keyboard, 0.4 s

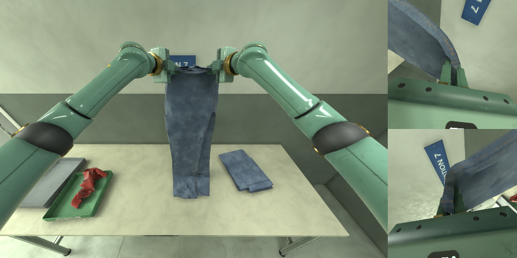R 67 130 584, -48 30 83, 0 94 -34, 9. L -73 131 582, 46 31 83, 0 -94 35, 8. Base. Head 0 37. Camera 1751, 0 61 80, 100 0 0

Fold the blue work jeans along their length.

R> d1 f33 s36 x4 L> f34 s38 x1
